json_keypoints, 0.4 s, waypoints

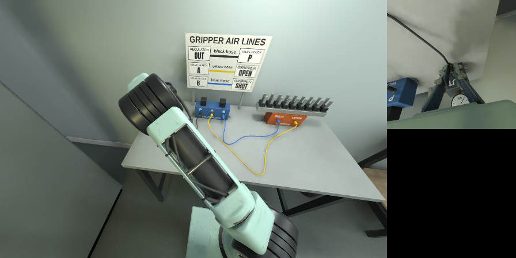R 600 420 67, 46 3 -89, 0 100 3, 13. Base. Camera -2 146 607, 67 10 -74, 14 -99 0
{"arm": {"points": [544.9, 416.8, 173.9, 600.1, 403.2, 67.0, 600.0, 436.6, 67.9]}, "base": [0.0, 0.0, 0.000]}

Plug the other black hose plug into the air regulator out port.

{"arm": {"points": [551.5, 416.6, 173.8, 607.0, 409.9, 67.2, 606.9, 430.0, 67.8]}, "base": [0.1, 0.0, 0.000]}
